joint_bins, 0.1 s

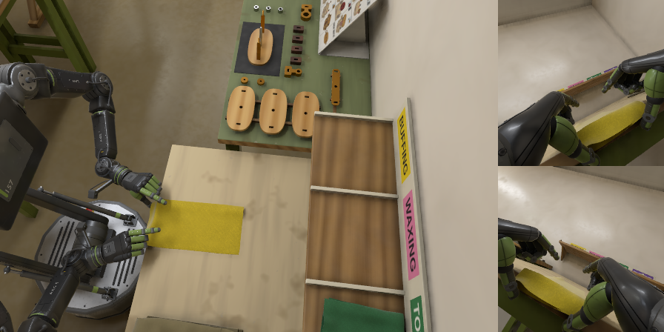R joints 49 43 -114 114 -72 -75 128, 415 -61 22, 77 42 -48, 49 10 87, 67, tips 15 -9 124, 15 103 125, 6 43 75, -10 40 66, -21 39 59. L joints 18 41 -76 113 -83 -52 120, 414 41 20, 77 -42 -48, -49 10 -87, 68, tips 15 10 124, 15 -103 124, 6 -44 74, -10 -40 66, -21 -39 60. Torso joints 382. Base. Camera 760 -387 1145, -6 47 -88, 99 12 -1

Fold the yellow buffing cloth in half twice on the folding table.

128 129 128 132 128 128 126 178 128 128 128 128 128 128 128 128 128 128 128 128 128 128 128 128 129 128 132 130 128 125 181 128 128 128 128 128 128 128 128 128 128 128 128 128 128 128 128 128 128 128
